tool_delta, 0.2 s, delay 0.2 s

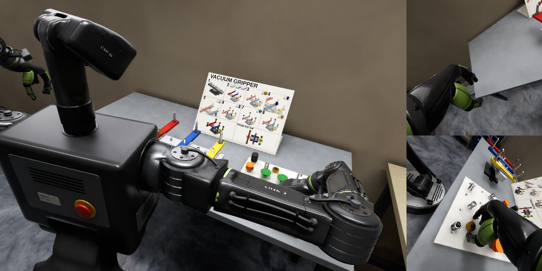R 310 637 582, 0 100 0, -82 0 57, 25, tips 15 19 124, 15 75 125, 6 43 74, -10 40 66, -21 39 59. L -566 394 855, 0 100 0, -25 0 -97, 42, tips 15 -19 124, 23 -76 125, 6 -76 125, -10 -40 66, -21 -39 59. Base. Camera 660, 3 53 85, 100 -6 0

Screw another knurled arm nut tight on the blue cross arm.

R500499506500500500497t500504500i500496500m500500500r500500500l500500500 L500500500500500500501t500500500r500500500l500500500 B500500500
